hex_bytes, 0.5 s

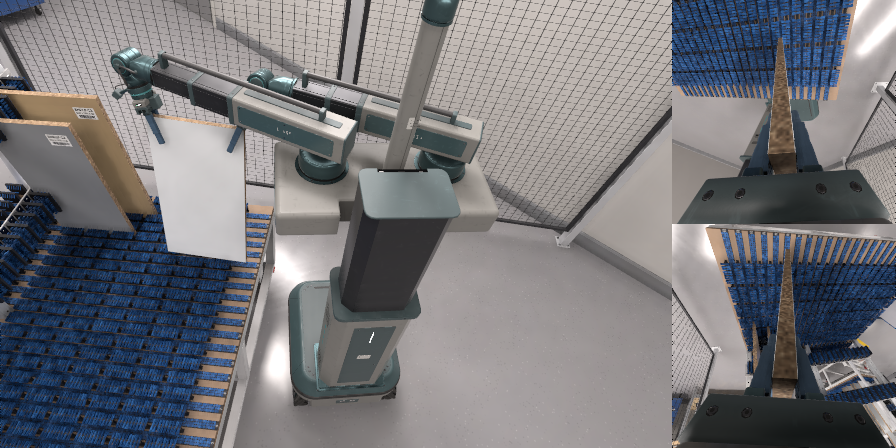R -227 956 1021, -39 91 -16, -12 -23 -97, 19. L -445 964 1043, 27 93 -24, 11 22 97, 19. Camera 2076, 8 79 61, 99 -10 0

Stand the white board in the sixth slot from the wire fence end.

80F7F3823800800800FEF810810823800800800FFF
